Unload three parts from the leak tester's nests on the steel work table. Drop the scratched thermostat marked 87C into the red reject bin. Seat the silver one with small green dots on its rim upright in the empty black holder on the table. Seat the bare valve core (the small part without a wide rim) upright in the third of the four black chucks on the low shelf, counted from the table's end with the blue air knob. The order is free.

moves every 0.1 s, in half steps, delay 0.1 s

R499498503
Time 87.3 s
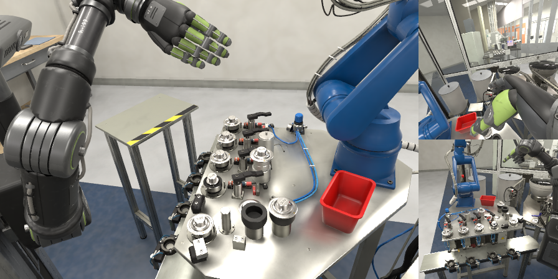C534 R498535386574562527534500406084t516498613i525600610m507602614r489602610l471598591e433555340

Ri499500500m500499500
Ri497500500m499483499r499492502l500498501
R496500502i495500500m499459487r498467499l501481506
Ri494500499m500452466r499447479l502457498
Ri495500499m500469463r500456457l503450476
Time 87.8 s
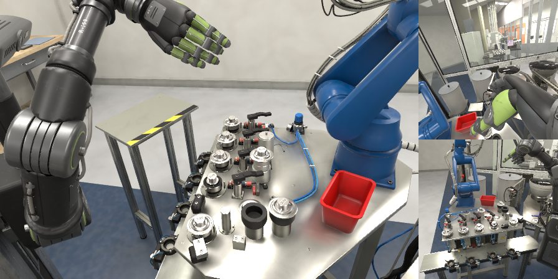C534 R498535386574562527534500406072t516498613i521600610m506572608r487579612l471586596e433555340

Rm501488471r501479457l503468463
Rm501497489r501498474l501489470
Rm500498495r500501491
Rm500500497r500500497l500500495
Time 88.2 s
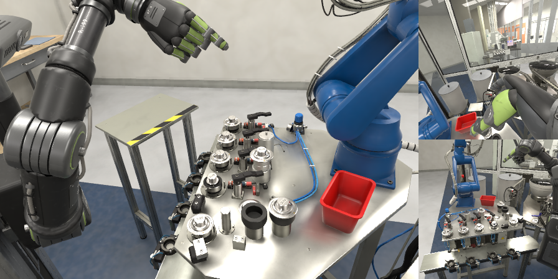C534 R498535385574562527534500406061t516498613i517600609m506550574r488547566l474544561e433555340

R499510516500498500500t500506500i499495502l500500498
R502526538498494501500t500512500i499490503r500500499
R506544563496488502500t500511500
R508556579496482502500t500511500i500491502
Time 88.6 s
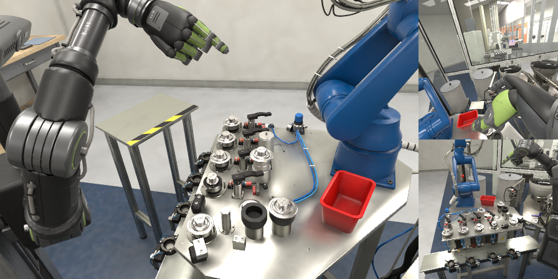C534 R498538390573562528536500407050t516506614i516594611m506550571r488546564l474544558e434555341

R508566588496478502500t500511500i500491502
R507568591496476502500t500509500i500491502e526510520
R507568591496474502500t500503500i500498501
R510568592497472504500t501514497i501487500m500500498r500500498l500500499
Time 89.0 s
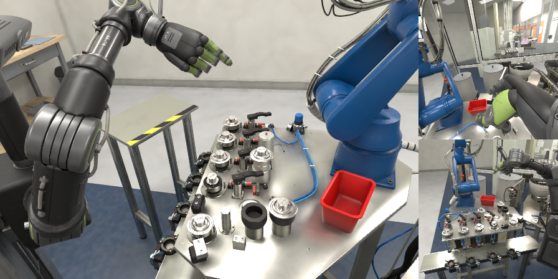C534 R500554410566564539552498415033t516517614i517583613m506550571r488546564l474544558e439557346

R510568592496470505500t500499500i500498500m500499500r500500499l501500500
R509568590496470505500t500501500i500496500
R508570593495468503500t499496501i499506500m500500501r500500501l500500501
R510570592495468503500e530518532
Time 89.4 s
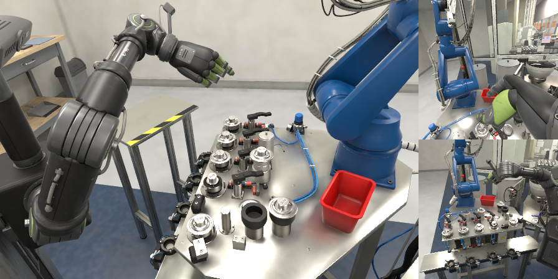C534 R502567427556567548567497426026t516520613i517575613m506549571r488546563l475544558e443558350

R510568592495468503500t500499500e531522533
R512568591496466505500e530524536
R510566592497466504500e527524538
R509566590496466502500e524528542
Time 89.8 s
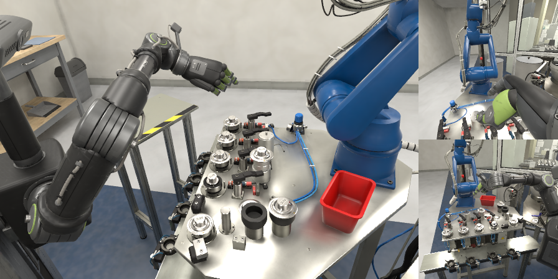C534 R504583448540571558584497445030t516519613i517580613m506550571r488546564l474544558e450563360

R510568592495466503500e522532547
R512568591495468503500e522534551
R513568593496468502500e520538555
R512566591496470502500e517544559
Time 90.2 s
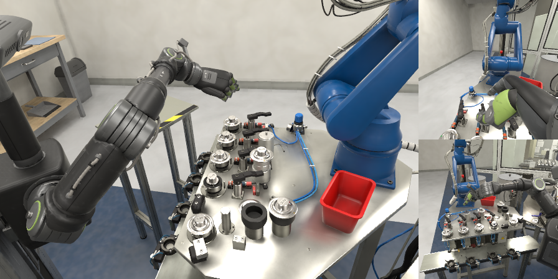C534 R506596465526574562593497464030t516519613i517580613m506550571r488546564l474544558e453568368

R511568589496472502500
R510570587496472502500
R511574585496474502500
R510576583498476501500
